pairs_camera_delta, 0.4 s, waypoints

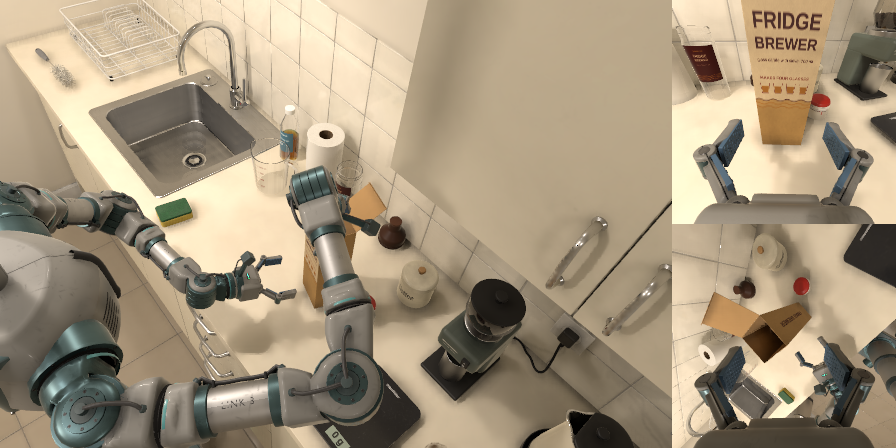R 0 20 1024, 17 35 92, -35 89 -28, 96. L -120 131 1255, 88 -11 47, 39 72 -57, 96. Base. Camera 1173, 8 -65 -76

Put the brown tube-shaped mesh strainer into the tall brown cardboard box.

R: position x=+1 y=+0 z=+1 rotation rx=-0.3 ry=-0.2 rz=+0.2 | L: position x=+1 y=+0 z=+1 rotation rx=+0.0 ry=-0.1 rz=-0.1 | base forward=+0 left=+0 turn_left=+0.0
